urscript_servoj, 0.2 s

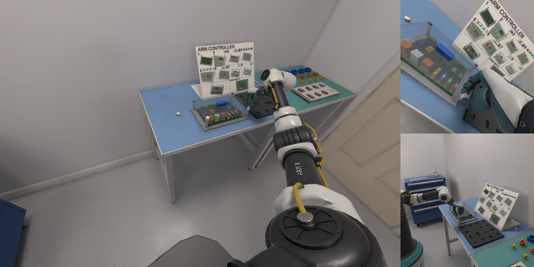R joints 49 58 51 58 -70 -29, 505 -696 86, 1 -1 -100, 99 -10 1, 8, tips 12 34 124, 24 54 124, 9 60 124, -10 43 56, -22 42 51. Torso joints 221. Base. Head -36 40. Camera 133 -54 574, 52 -45 -73, -58 -81 9
servoj([0.8552, 1.0059, 0.8862, 1.0188, -1.2251, -0.5016])
rq_move(233)
set_thumb([0.012, 0.034, 0.124])
set_index([0.024, 0.054, 0.124])
set_middle([0.009, 0.060, 0.124])
set_ring([-0.010, 0.043, 0.056])
set_little([-0.022, 0.042, 0.051])
set_torso([0.221])
set_base([0.000, 0.000, 0.0000])
set_head([-0.6266, 0.6966])

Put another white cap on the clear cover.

servoj([0.8551, 0.9981, 0.8688, 1.0183, -1.2227, -0.5116])
rq_move(255)
set_thumb([0.017, 0.062, 0.112])
set_index([0.021, 0.046, 0.120])
set_middle([0.005, 0.041, 0.115])
set_ring([-0.011, 0.043, 0.056])
set_little([-0.021, 0.041, 0.051])
